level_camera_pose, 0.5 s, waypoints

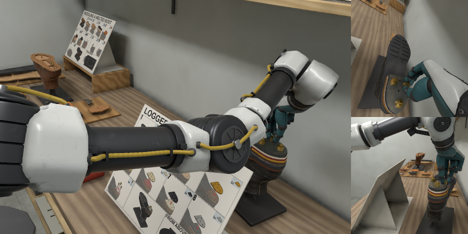R 288 421 763, 0 100 0, -16 0 99, 9, tips 16 34 124, 23 58 125, 5 57 125, -10 42 56, -22 41 51. Base. Camera 658, 2 44 90, 100 -4 0
R572605441500600500484500599009t500500500i500500500m500500500r500500500l500500500 B500500500

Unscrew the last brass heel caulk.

R572605441500600500512500599011t500498500i500502500m500502500
